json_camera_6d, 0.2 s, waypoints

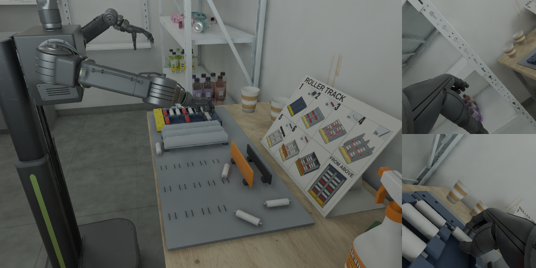R 30 -86 1241, 41 77 49, 88 -47 -1, 13, tips 13 25 104, 20 51 105, 5 51 105, -8 36 47, -18 35 43. L -301 -469 1467, 30 80 52, -91 40 -9, 81, tips 13 10 103, 18 -89 104, 3 -90 105, -11 -90 102, -24 -88 86. Base. Camera 541, 0 -89 -46
{"right": {"position": [0.030, -0.086, 1.241], "rotation": [-0.221, -0.437, 0.872, 0.883, -0.470, -0.012], "gripper": 0.013, "thumb": [0.013, 0.025, 0.104], "index": [0.020, 0.051, 0.105], "middle": [0.005, 0.051, 0.105], "ring": [-0.008, 0.036, 0.047], "little": [-0.018, 0.035, 0.043]}, "left": {"position": [-0.301, -0.469, 1.467], "rotation": [0.282, 0.444, -0.851, -0.912, 0.399, -0.094], "gripper": 0.081, "thumb": [0.013, 0.010, 0.103], "index": [0.018, -0.089, 0.104], "middle": [0.003, -0.090, 0.105], "ring": [-0.011, -0.090, 0.102], "little": [-0.024, -0.088, 0.086]}, "base": [0.000, 0.000, 0.000]}

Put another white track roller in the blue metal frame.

{"right": {"position": [0.030, -0.086, 1.241], "rotation": [-0.221, -0.437, 0.872, 0.883, -0.470, -0.012], "gripper": 0.015, "thumb": [0.013, 0.024, 0.104], "index": [0.020, 0.052, 0.105], "middle": [0.005, 0.052, 0.105], "ring": [-0.008, 0.036, 0.047], "little": [-0.018, 0.034, 0.044]}, "left": {"position": [-0.301, -0.469, 1.467], "rotation": [0.282, 0.444, -0.850, -0.912, 0.400, -0.094], "gripper": 0.081, "thumb": [0.013, 0.010, 0.103], "index": [0.018, -0.089, 0.104], "middle": [0.003, -0.090, 0.105], "ring": [-0.011, -0.090, 0.102], "little": [-0.024, -0.088, 0.086]}, "base": [0.000, 0.000, 0.000]}
